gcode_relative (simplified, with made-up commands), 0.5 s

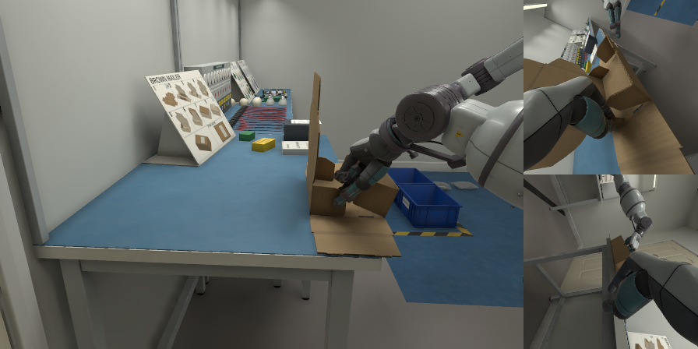R 624 -248 -19, 77 21 -61, 1 94 34, 9, tips 22 37 153, 24 79 155, 8 55 93. L 753 129 43, 53 5 -84, -12 99 -1, 0, tips 20 -50 152, 25 -66 154, 9 -56 78. Base. Camera 870 829 332, 6 -94 -32, -100 -7 0

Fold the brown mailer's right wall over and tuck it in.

T1 G91 G1 X0.4 Y-0.3 Z-2.1 A0.0 B0.0 C0.0 S9.2
T2 G91 G1 X0.0 Y0.0 Z0.0 A0.0 B0.0 C0.0 S0.1
